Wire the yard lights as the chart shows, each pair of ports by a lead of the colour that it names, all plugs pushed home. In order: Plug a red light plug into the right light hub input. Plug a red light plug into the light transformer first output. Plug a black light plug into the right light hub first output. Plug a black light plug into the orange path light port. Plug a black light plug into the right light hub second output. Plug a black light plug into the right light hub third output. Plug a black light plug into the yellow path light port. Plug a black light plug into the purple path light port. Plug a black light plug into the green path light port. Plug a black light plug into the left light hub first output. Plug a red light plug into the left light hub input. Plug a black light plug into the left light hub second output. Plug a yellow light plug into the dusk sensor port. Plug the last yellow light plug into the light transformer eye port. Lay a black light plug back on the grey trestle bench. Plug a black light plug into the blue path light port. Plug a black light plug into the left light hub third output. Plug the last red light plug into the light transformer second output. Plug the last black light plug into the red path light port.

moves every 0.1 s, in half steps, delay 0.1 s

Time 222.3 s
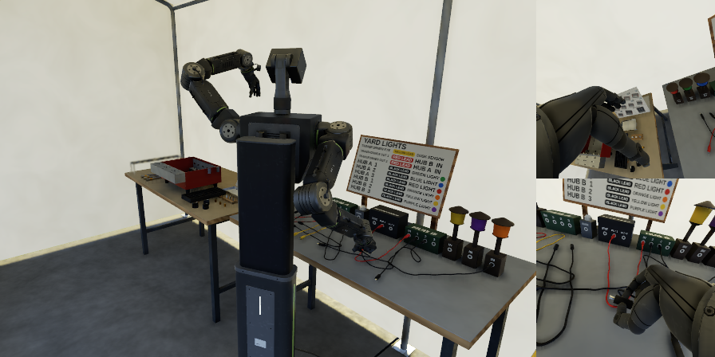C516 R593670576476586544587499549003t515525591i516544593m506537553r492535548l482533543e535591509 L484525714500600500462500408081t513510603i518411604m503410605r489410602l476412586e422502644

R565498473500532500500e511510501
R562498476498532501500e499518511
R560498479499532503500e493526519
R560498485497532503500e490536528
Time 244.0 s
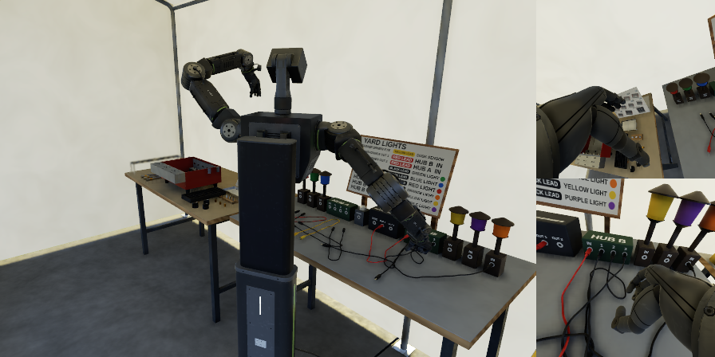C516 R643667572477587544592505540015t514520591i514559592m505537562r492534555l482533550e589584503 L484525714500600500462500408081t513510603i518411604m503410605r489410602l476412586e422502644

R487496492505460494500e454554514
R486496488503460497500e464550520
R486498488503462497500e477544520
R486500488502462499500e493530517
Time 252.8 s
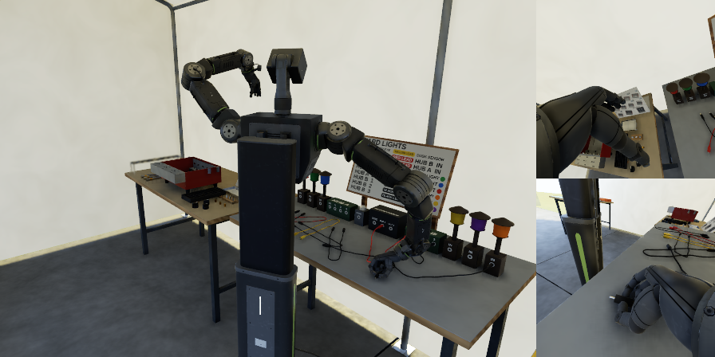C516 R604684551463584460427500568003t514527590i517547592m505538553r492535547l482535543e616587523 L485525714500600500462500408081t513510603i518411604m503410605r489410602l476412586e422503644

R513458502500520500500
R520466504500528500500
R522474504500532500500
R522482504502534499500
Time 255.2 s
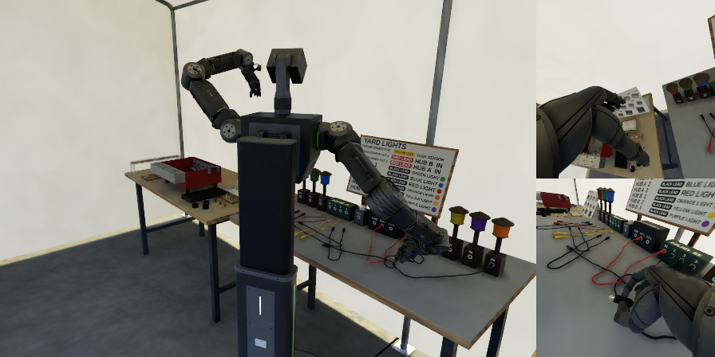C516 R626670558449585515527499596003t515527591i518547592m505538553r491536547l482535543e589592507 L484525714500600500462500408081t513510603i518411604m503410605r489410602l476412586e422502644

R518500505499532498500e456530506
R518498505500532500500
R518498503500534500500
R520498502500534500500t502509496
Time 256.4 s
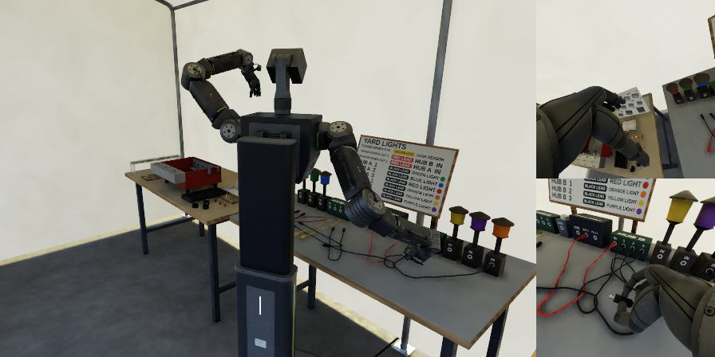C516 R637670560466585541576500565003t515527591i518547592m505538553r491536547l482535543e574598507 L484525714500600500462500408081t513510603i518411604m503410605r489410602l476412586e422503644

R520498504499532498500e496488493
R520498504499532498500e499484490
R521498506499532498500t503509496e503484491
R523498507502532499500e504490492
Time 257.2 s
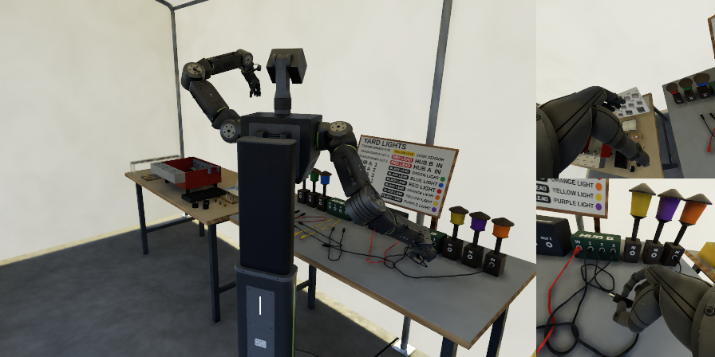C516 R645670563485585551595500530003t517527591i518547592m505538553r491536547l482535543e575595505 L484525714500600500462500408081t513510603i518411604m503410605r489410602l476412586e422503644

R522498510502532499500
R523498512501532497500
R523500507499532498500i501495497
R521500506499534498500
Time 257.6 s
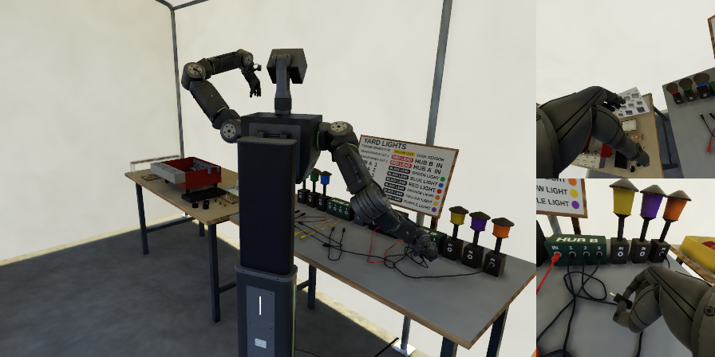C516 R650670565495585553599499511003t516527591i515546592m505538553r491536547l482535543e576595505 L485525714500600500462500408081t513510603i518411604m503410605r489410602l476412586e422503644

R520500504499534498500t500507497
R520500504499534498500t500508496i501493496
R521502506497534499500t501509496i502492496
R521504506497534499500t501511495i502491495
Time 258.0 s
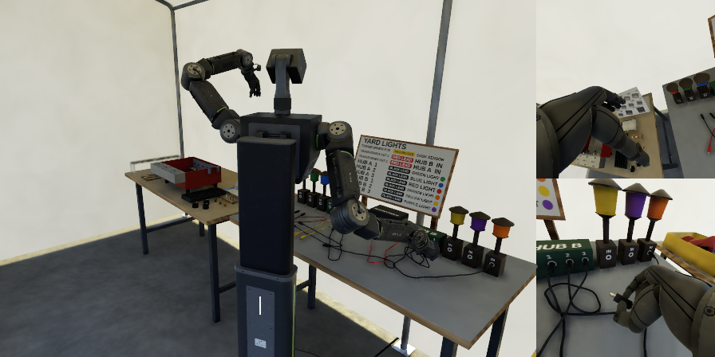C516 R654670566506585553600498491003t516527591i515546592m505538553r491536547l482535543e564610516 L484525714500600500462500408081t513510603i518411604m503410605r489410602l476412586e422503644

R519504507497534499500t501512494i502490494
R519504507499532498500i501489493
R519504507497532499500
R519504507497532497500i502490494e489536577
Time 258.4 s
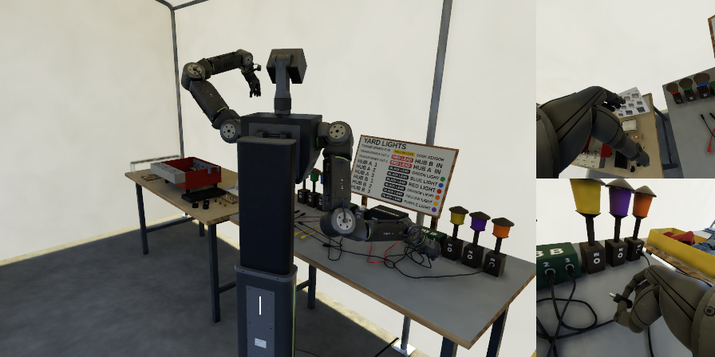C516 R658670567517585550596498471002t516527591i515546592m505538553r491536547l482535543e558620530 L484525714500600500462500408081t513510603i518411604m503410605r489410602l476412586e422503644

R519504507497534497500e494530569
R521506508497534497500e500524561
R521506508497534497500e506522559
R524508509497532497500e512520559
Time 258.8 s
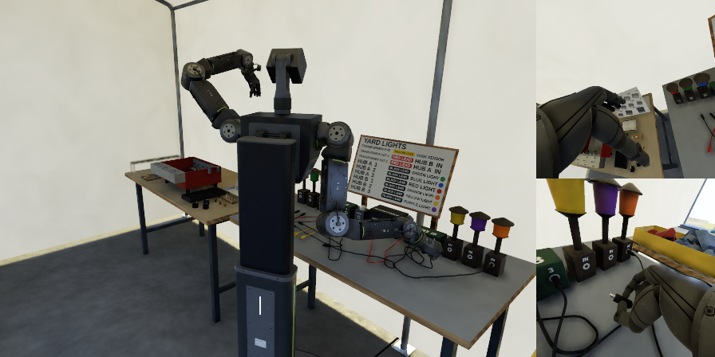C516 R663671569529585543587496451002t516528591i517546592m505538553r491536547l482535543e557627544 L484525714500600500462500408081t513510603i518411604m503410605r489410602l476412586e422502644

R526506511497532497500e516518558
R529506512497532499500e524516555
R530506516496532499500e530514554
R533508519496532499500e536512556
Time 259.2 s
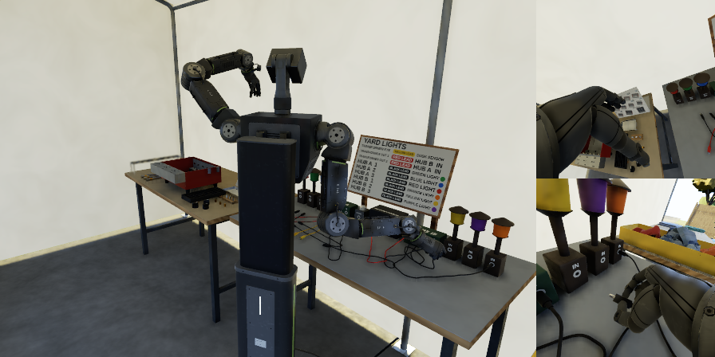C516 R667672570538586535576494435002t516528591i517546592m505538553r491536547l482535543e561629554 L484525714500600500462500408081t513510603i518411604m503410605r489410602l476412586e422502644

R537508524495532497500e541510558
R544510532497530497500e550508564
R550512539497526499500
R548512539497516499500
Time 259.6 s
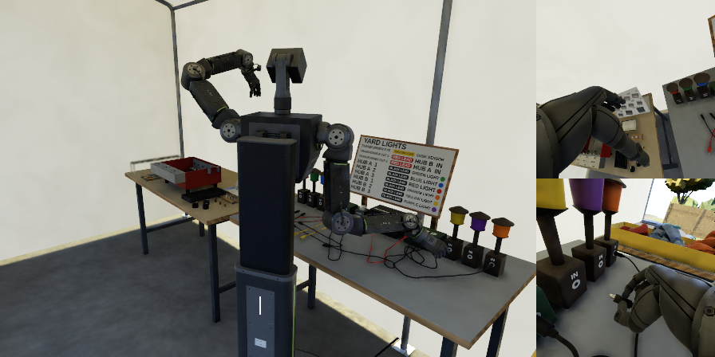C516 R675674575544586526562491422002t515528591i517546592m505538553r491536547l482535543e569631565 L484525714500600500462500408081t513510603i518411604m503410605r489410602l476412586e421502644

R542510535498508501500
R532508528
R523506520
R514502510
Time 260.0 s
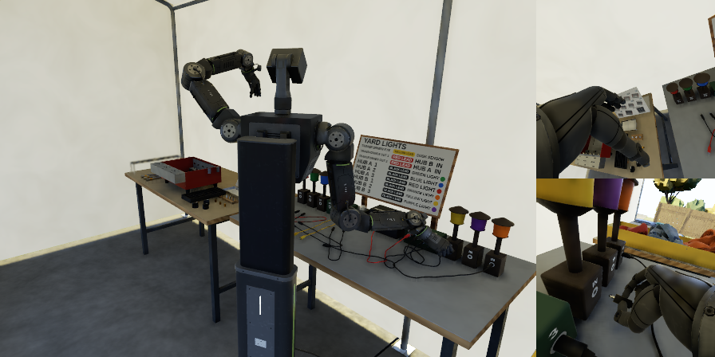C516 R682676581546586522558491419002t515528591i517546592m505538553r491536547l482535543e576630571 L485525714500600500462500408081t513510603i518411604m503410605r489410602l476412586e421502644

hold
hold
R500500500
hold
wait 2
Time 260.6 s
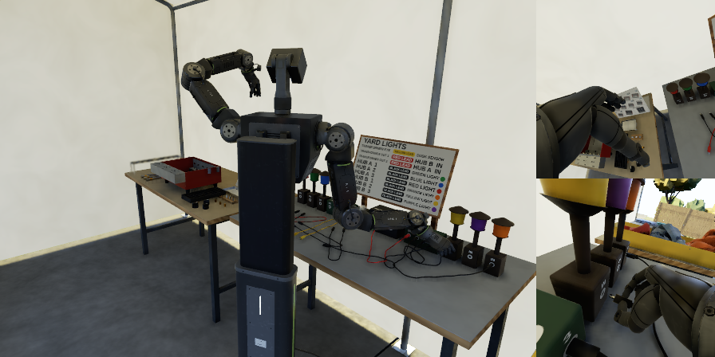C516 R683677582545586523558491419002t515528591i517546592m505538553r491536547l482535543e577630572 L484525714500600500462500408081t513510603i518411604m503410605r489410602l476412586e421502644

R502498499497502503500
R504498499494504508500
R506498500491504511500
R507496502491504511500
hold
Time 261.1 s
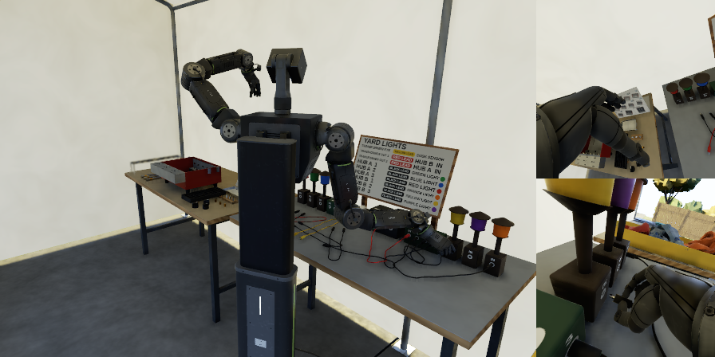C516 R684677582543588519557490418002t515528591i517546592m505538553r491536547l482535543e579630573 L484525714500600500462500408081t513510603i518411604m503410605r489410602l476412586e421502644

R500498500497502505500
hold
hold
hold
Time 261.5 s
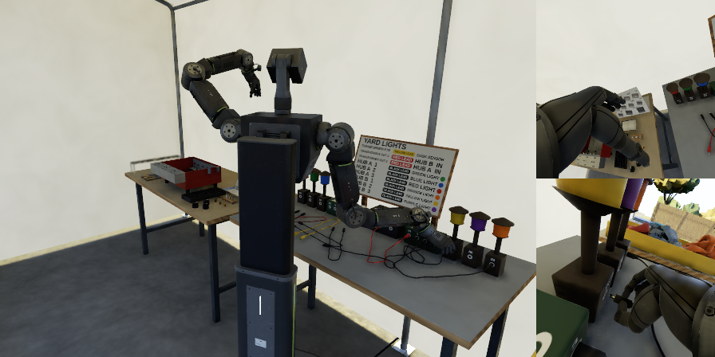C516 R684676583540590516556490418002t515528591i517546592m505538553r491536547l482535543e581629575 L484525714500600500462500408081t513510603i518411604m503410605r489410602l476412586e421502644

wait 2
R502500499
R503500501
R503500503
R501498504
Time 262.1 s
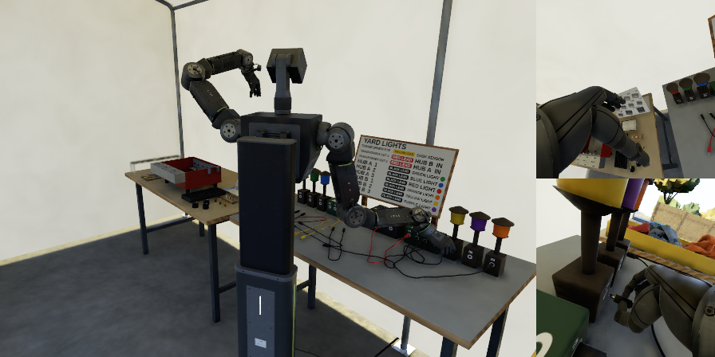C516 R684676583539590516556490418002t515528591i517546592m505538553r491536547l482535543e581629575 L484525714500600500462500408081t513510603i518411604m503410605r489410602l476412586e421502644

R503498503
R503498503
R505498503
R504498501
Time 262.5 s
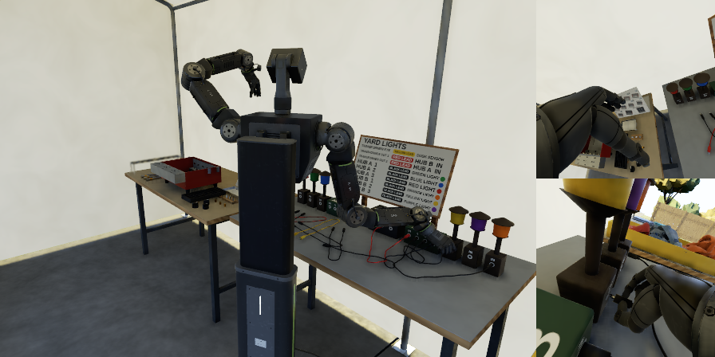C516 R685676584539590516556490418002t515528591i517546592m505538553r491536547l482535543e582629575 L484525714500600500462500408081t513510603i518411604m503410605r489410602l476412586e421502644

R505498503
R505498503t502510494i500492495
R506498505t502507496i500495497m500500499
R507498502t503508496
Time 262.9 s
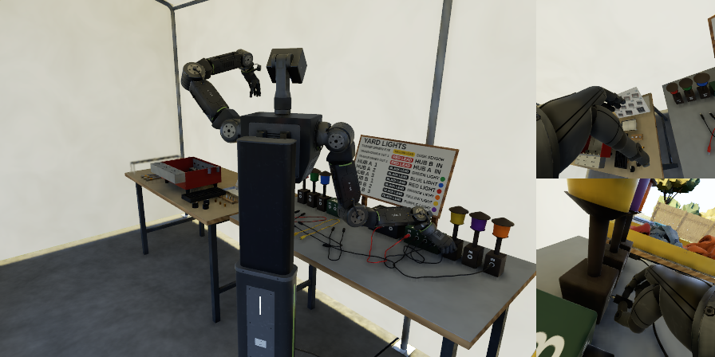C516 R686676584539590516556490418002t515528591i515546592m505538553r491536547l482535543e583629576 L484525714500600500462500408081t513510603i518411604m503410605r489410602l476412586e421502644

R507498502t503509495i502493496
R508500504t503510495i502492495
R508500506t502511495i501490495
Rt502511495i500489494
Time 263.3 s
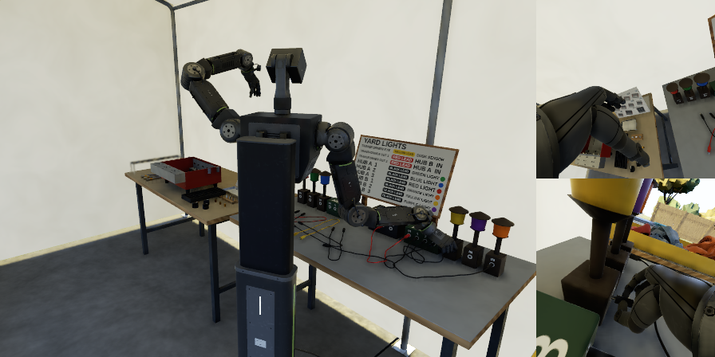C516 R686676584539590516556490418002t515528590i517547592m505538552r491536547l482535543e584629576 L484525714500600500462500408081t513510603i518411604m503410605r489410602l476412586e421502644

R506500506i499489493
R506500506
R506502506
R506502505
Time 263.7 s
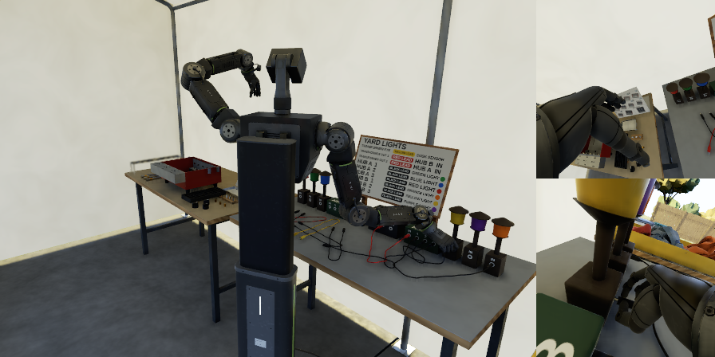C516 R687676585540590516556490418001t514529590i518547592m505538552r491536547l482535543e585628577 L484525714500600500462500408081t513510603i518411604m503410605r489410602l476412586e422502644

Rt500507498i500493497
Rt500507498
Rt499498503i499501503m500498510r500498508l500498507
R502504499t499502502i499501502
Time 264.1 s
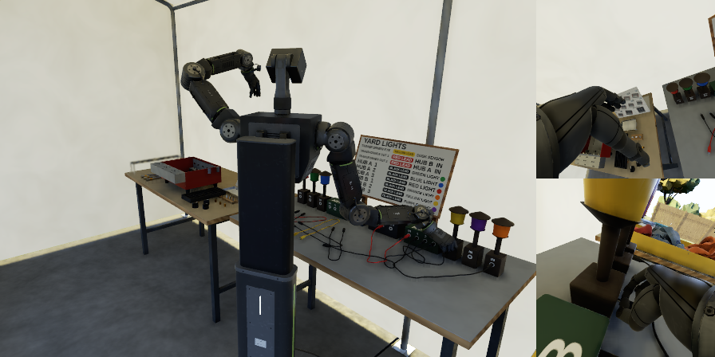C516 R688675586540590516556490418000t515533588i517541590m505538552r491536547l482535543e585628577 L484525714500600500462500408081t513510603i518411604m503410605r489410602l476412586e421502644

hold
Rt500498501i499507501m500500502
Rt500491502i498514501m500501501
R501504497t500484502i497519500
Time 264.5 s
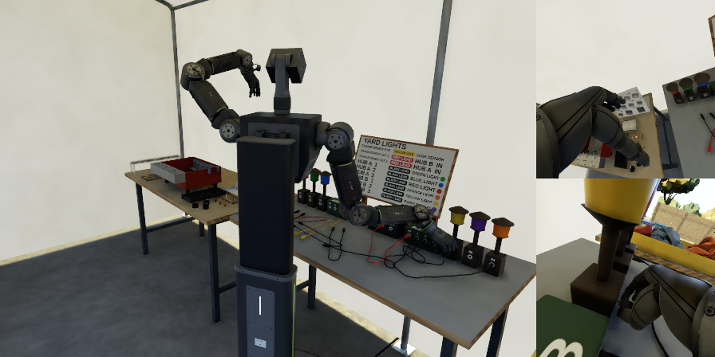C516 R688675586540590516556490418000t514533589i516545591m505536562r491534555l482533549e585628577 L484525714500600500462500408081t513510603i518411604m503410605r489410602l476412586e421502644

R501502497t500483503
Rt500491501i499504500
R493502492t500500499i500498500
R485504486t500504499
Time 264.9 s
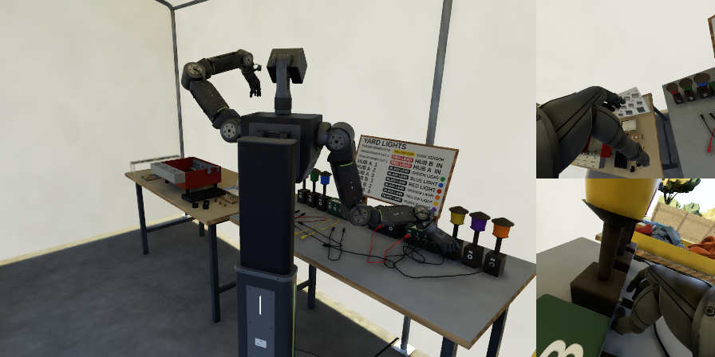C516 R688676586539590516556490418019t514518591i514561591m505537562r491534555l482533550e585628577 L485525714500600500462500408081t513510603i518411604m503410605r489410602l476412586e421502644

R477508480i500498500
R474510479
R479510481
R487508485
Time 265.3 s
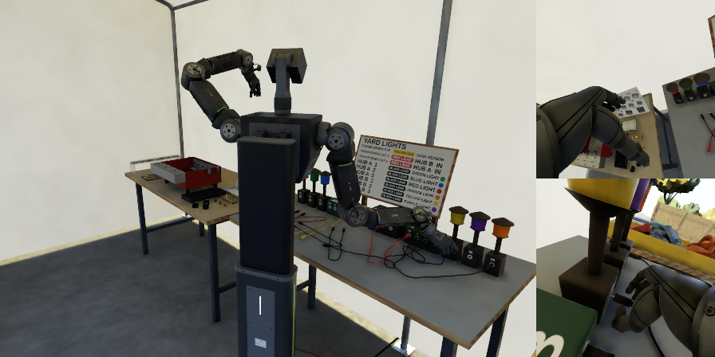C516 R685677584539590516556490418013t514521590i514558591m505537562r491534555l482533550e582629576 L484525714500600500462500408081t513510603i518411604m503410605r489410602l476412586e421502644

hold
R497502497
R497500499
hold
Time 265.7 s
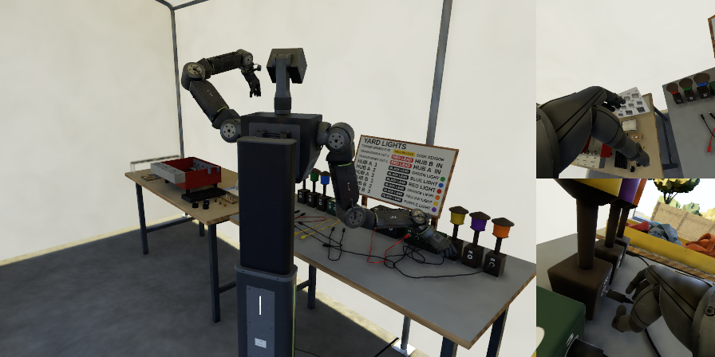C516 R683678582539590516556490418013t514521590i514558591m505537562r491534555l482533550e580630575 L484525714500600500462500408081t513510603i518411604m503410605r489410602l476412586e421502644

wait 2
R496496495
R494494494
R493494492
R494494494
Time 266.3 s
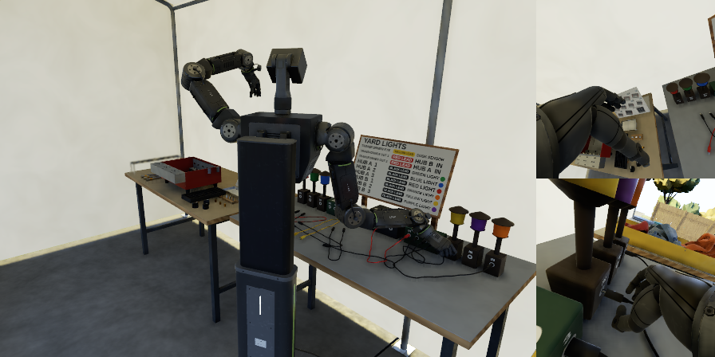C516 R683677582539590516556490418013t514521590i514558591m505537562r491534555l482533550e580630574 L484525714500600500462500408081t513510603i518411604m503410605r489410602l476412586e421502644

hold
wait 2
Ri501497500
Rt500503500i501495500
hold
